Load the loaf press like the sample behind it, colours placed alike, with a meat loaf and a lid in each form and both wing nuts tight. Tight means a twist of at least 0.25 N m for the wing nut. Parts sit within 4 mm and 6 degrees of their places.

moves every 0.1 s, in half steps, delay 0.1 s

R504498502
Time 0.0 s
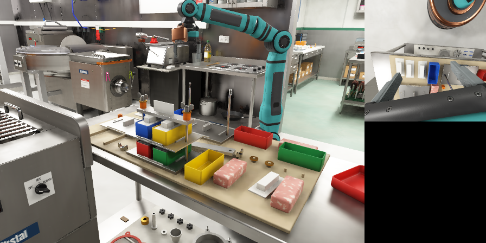C519 R506535600500600500594500465110

B504497500
B514491500
B527483500
B539476500
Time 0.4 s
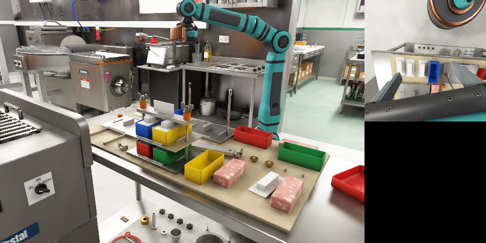C519 R501535596500600500594500465110

B545472499
R500498500 B546471499
B542473500
B534478500
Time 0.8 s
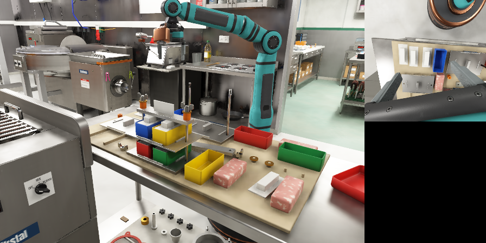C519 R482536582500600500594500465110

B521487500
B508495500
hold
hold
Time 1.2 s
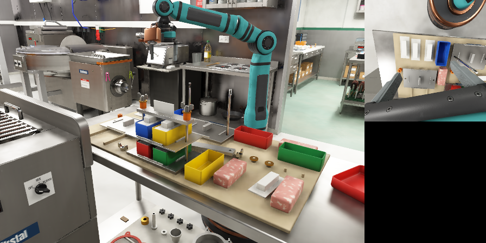C519 R478535579500600500594500465110

hold
hold
hold
hold
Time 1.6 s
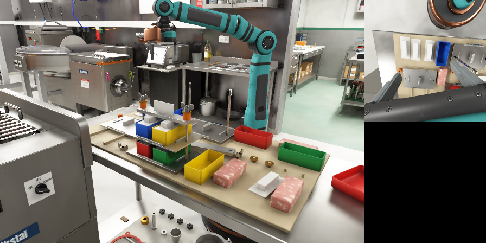C519 R477535578500600500594500465110

R525486467500502500460
R546478431500504500460
R563488402500504500460
R567510394500504500479
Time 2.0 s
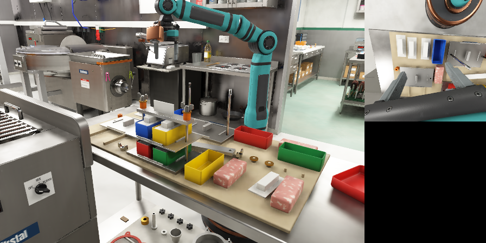C519 R484533568500600500593500463069

R567524392498506500500
R569528392498506500500
R569528394498506500500
R569532392498504500500
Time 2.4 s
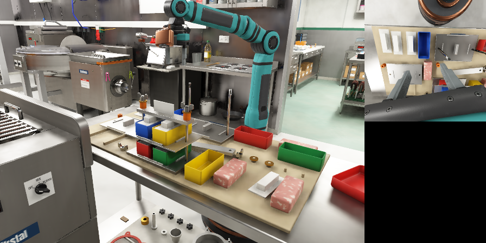C519 R496538548500600501592500460066

R569534392498506500500
R567534390498506500500
R565532390498506500500
R565532390498504500500
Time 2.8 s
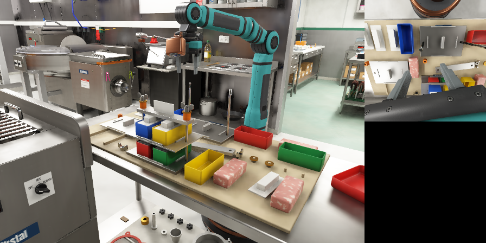C519 R508545528500600501590501457066

R565534390498506500500
R565534390
R566532388498506498500
R566532388498506498500
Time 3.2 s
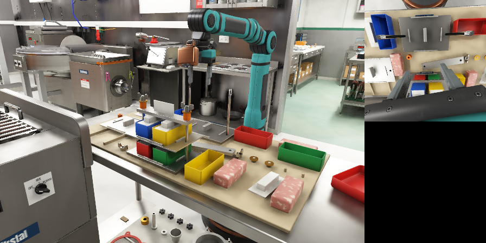C519 R520551507500600501589501454066

R565532390
R567534394498506500500
R567534394498506500500
R567532394498506500500
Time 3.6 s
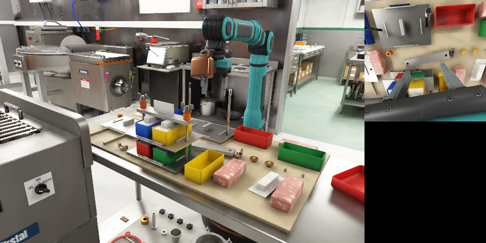C519 R532558487500600501587501451066

R567532390498506500500
R567532390
R567534390500504498500
R567536392500506498500
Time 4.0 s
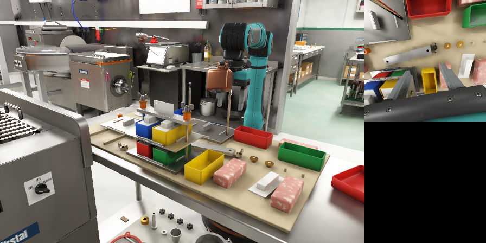C519 R542563469499600500586501448066

R565540394498506498500
R563544394498506500500
R561546394498506500500
R561548392
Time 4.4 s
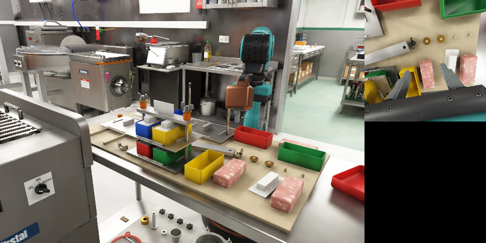C519 R556572447500600501583501445066

R561548396498504500500
R563548400498506500500
R563548400
R563550400500506498500
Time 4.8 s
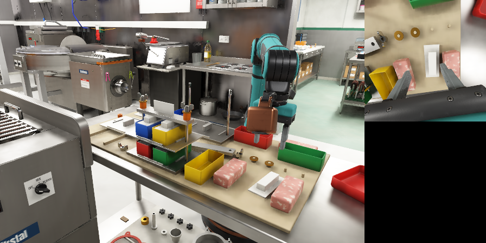C519 R568582427499600500581501442066

R561564406
R553572418500504498500
R534554449498502500500
hold
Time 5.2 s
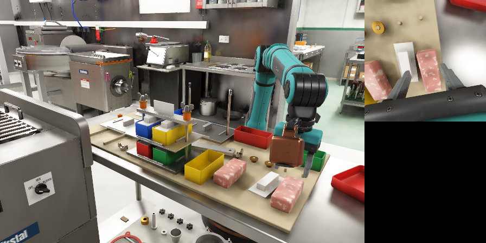C519 R577594411500600501580501440066

R502500500
hold
hold
hold
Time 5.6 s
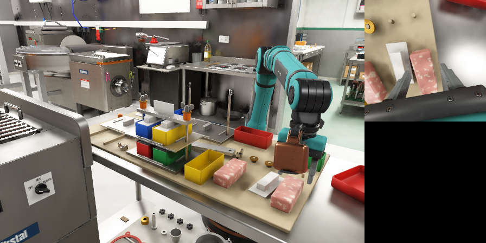C519 R578594411500600500580500440066

hold
R498494504
hold
R498494504
hold
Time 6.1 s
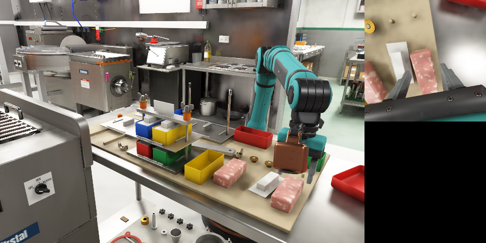C519 R578594411500600500580500440066

hold
R492508502500502500500
R488522500500504500500
R488534500
R494534502
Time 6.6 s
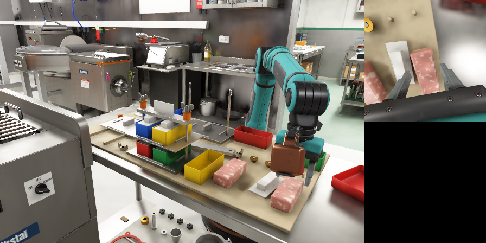C519 R576598411500600500579500439066

R498522502
hold
R500498502
R500496504500500500460
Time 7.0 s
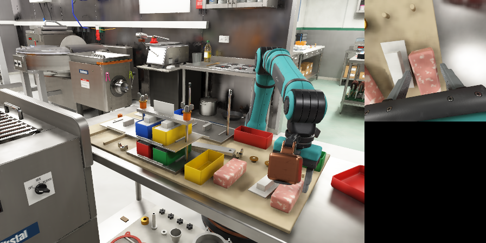C519 R576601411500600500579500439066

R500496504500500500460
R500498502500500500460
R500498502500500500490
R500498502500500500490
R500498502500500500490
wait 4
R498458502
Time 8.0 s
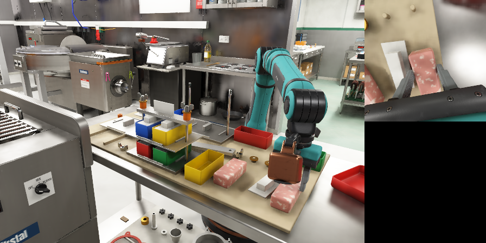C519 R576601411500600500579500439052

R498420508500498500500
R497400532498486500500
R494414560498472500500
R492440580500462500500
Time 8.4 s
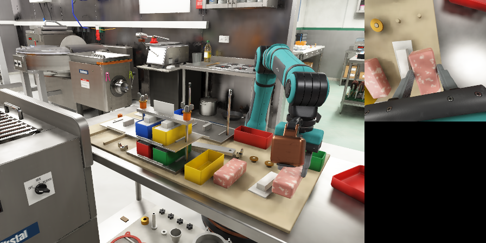C519 R576589414500600500582500443052

R489462588500458500500
R487478590500456500500
R487482592500456498500
R487484592500456500500
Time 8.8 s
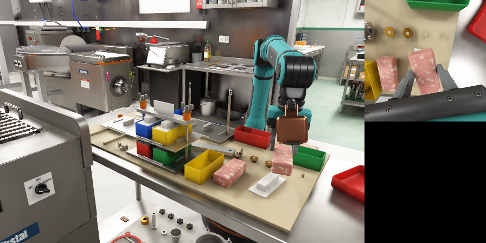C519 R573582432500600500596500471052

R487484590500456500500
R489484590500456500500
R491484592500458500500
R493484592500458500500
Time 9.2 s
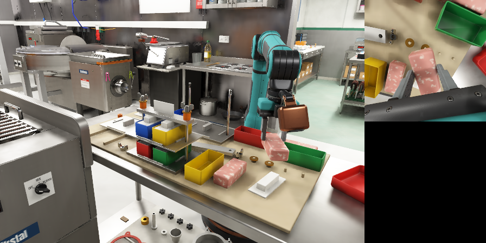C519 R571580448500600500600500499052

R491484592500458500500
R489484590500456500500
R485486588500456500500
R485486588500456500500
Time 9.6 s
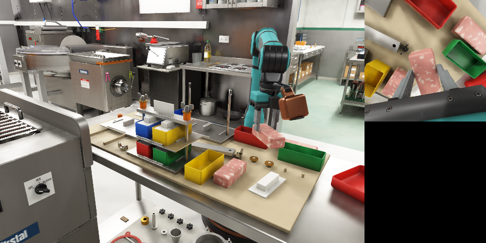C519 R569578465500600500596500527052

R487486586500458498500
R489486588500458498500
R489486590500458500500
R489492590500456500500
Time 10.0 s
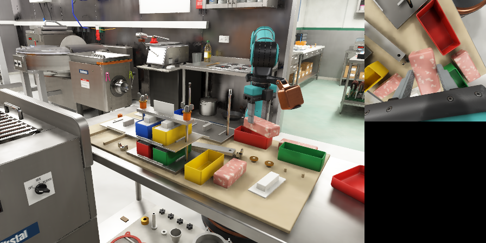C519 R567576481500600500585500553052

R489500590500456500500
R489518588500458500500
R491532582500460500500
R494526556500474500500
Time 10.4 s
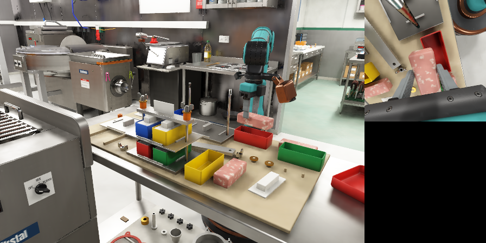C519 R565579497500600500567500574052

R497512526500488500500
hold
hold
hold
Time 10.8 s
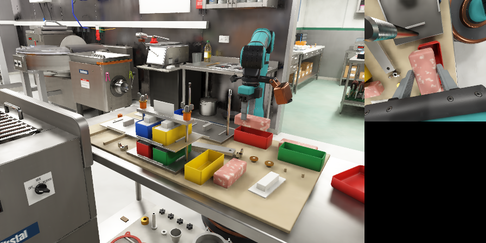C519 R564581500500600500563500578052

hold
hold
R502496502
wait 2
R518514515500498500500
R529530525
R527534525
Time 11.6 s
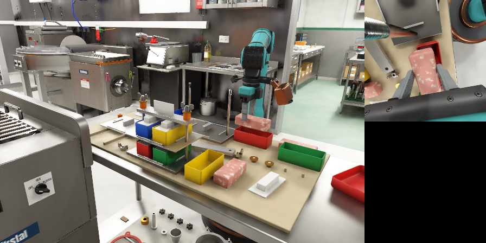C519 R566583501500600500562500578052

R514526512500500500500
R504522502
R502528500
R500534502
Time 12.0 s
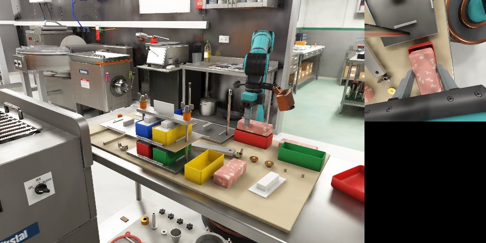C519 R569590503500600501562500578052

R500538502
R500526502
hold
hold
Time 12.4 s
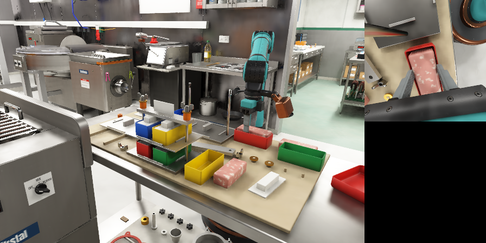C519 R569595503500600501562500578052

hold
R498498502
hold
R498496502
R500498502500500500514
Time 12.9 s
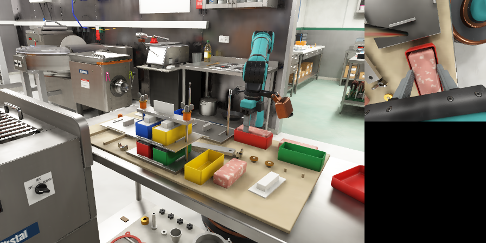C519 R568595503500600500562500578052

R500498502500500500506
R500498502
hold
hold
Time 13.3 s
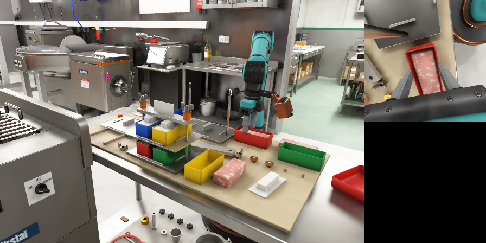C519 R568595503500600501562500578058

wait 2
R500486502
R500466504
R494432510500502502500
R488402516500506502500
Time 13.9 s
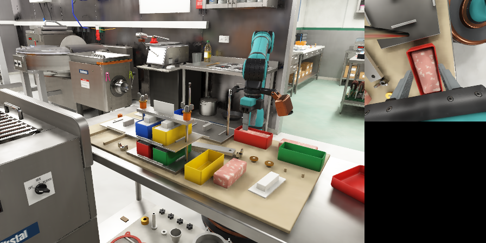C519 R568590504500600501563500578058

R483382517500508500500
R481374517500510500500
R477372517500510500500
R473372521500510500486
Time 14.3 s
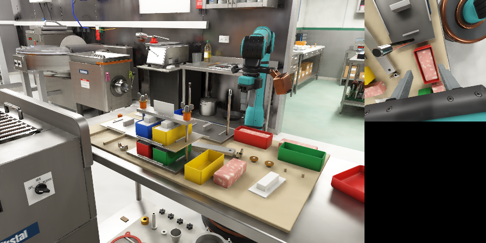C519 R564567507499600500567500574058

R473374523500510500500
R469382529500512500500
R446418548502520500500
R422456568502530500500
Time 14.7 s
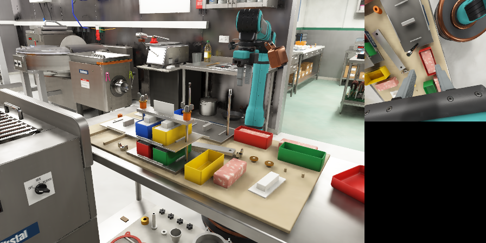C519 R558546512500600500573500569044

R405486581500536500500
R401498585500538502500
R401502587500540502500
R403502589502540502500
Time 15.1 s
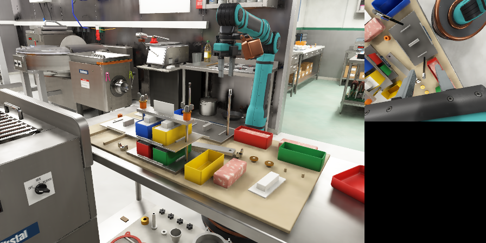C519 R540545527500600500587500550044

R403500587502540502500
R403498585502538502500
R401500583502538502500
R401504583500538500500
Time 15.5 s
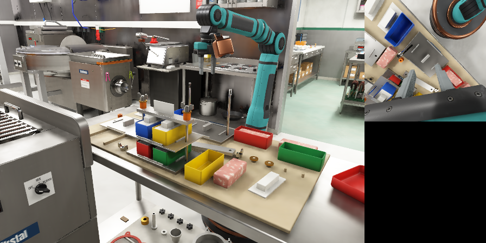C519 R522545542500600500596500527044

R405522579500538500500
R412540577502536502500
R416556575502534502500
R418564577502534502500
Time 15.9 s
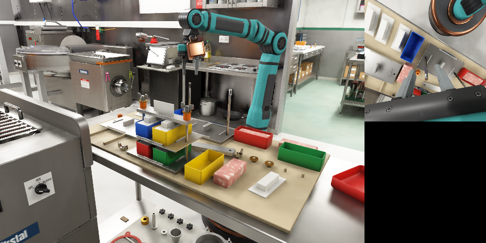C519 R505551556501600500600499503044

R418566575502534502500
R420568574502532502500
R420566574502532502500
R420564574500532502500
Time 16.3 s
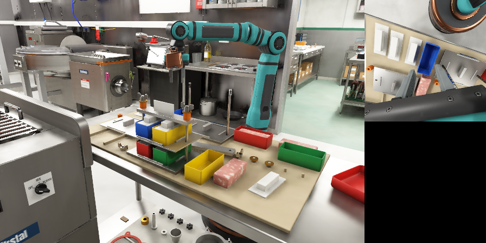C519 R490563570500600500598500482044

R418566573500534502500
R418568571502534502500
R416568573502534500500
R416566573502532500500
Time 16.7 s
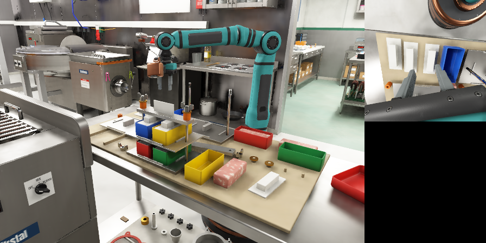C519 R476574581500600500593500464044

R418570573500532502500
R424576570500530502500
R430586564502528502500
R436590554502524500500
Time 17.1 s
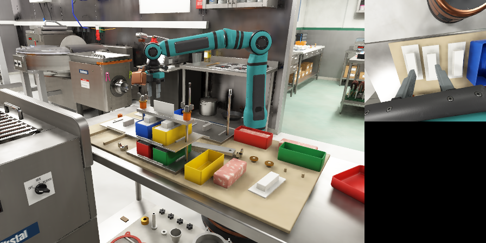C519 R459589595500600499583499444044

R459564535502516502500
R482530515
R500506504500502502500
hold
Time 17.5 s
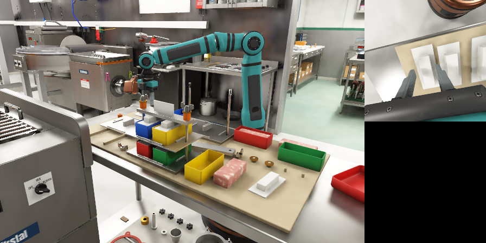C519 R454597599500600500579500439044

hold
hold
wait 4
R504510498
R504524498
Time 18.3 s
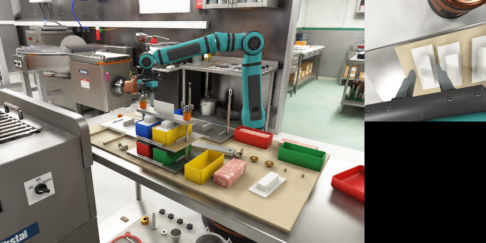C519 R454598599500600500579500439044

R504538500
R504540502
R502528502
hold
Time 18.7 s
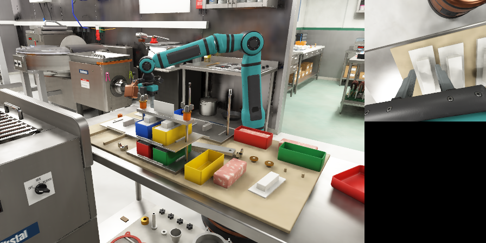C519 R454605599500600500579500439044

hold
R502496502500500500460
R502496502500500500460
R502498502500500500471
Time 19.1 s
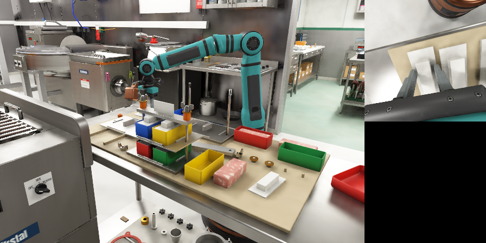C519 R454606599500600500579500439028

hold
hold
hold
R502458500
R504420496
